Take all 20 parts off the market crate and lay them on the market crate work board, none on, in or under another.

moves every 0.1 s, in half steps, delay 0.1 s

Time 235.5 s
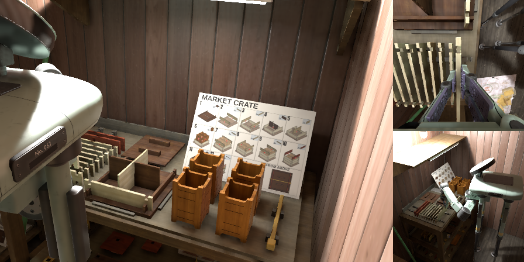C524 R396634488501600500466500406008e328594432

R492550497e499496476
R498538500
R500528500
R500518498
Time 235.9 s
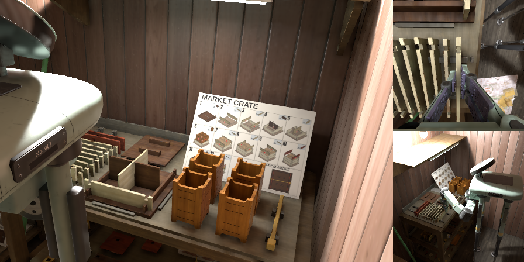C524 R394644487500600500467500406008e327595427

R500512500
hold
hold
hold
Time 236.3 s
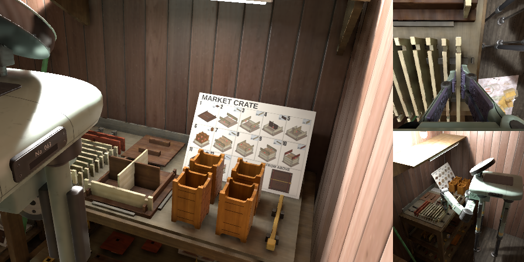C524 R394646487500600500467500406008e327596427

R500500500
R500502500
R500506498
R500508498
R500508500
R500510500
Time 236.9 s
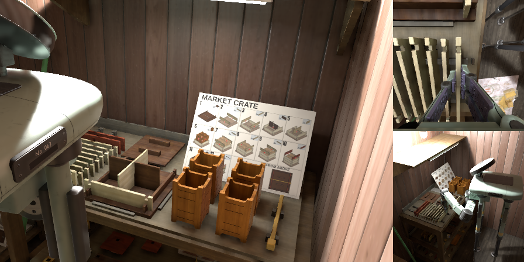C524 R394647487500600500467500406008e327597427

R500510500
R500510500
R500510500
R500512500
